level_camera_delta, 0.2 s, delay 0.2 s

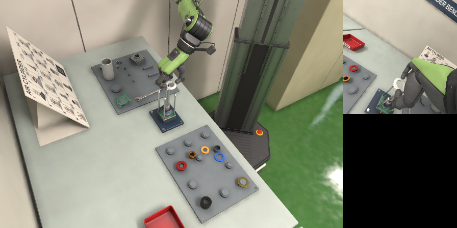R 19 682 695, -1 100 -6, -87 -4 -50, 20, tips 17 22 106, 17 70 108, 7 44 64, -10 41 57. Base. Camera 881, 2 77 64, 100 -3 0

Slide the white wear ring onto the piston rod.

R487501520500510501485t500503499i501495498m500500500r500500501 B500500500
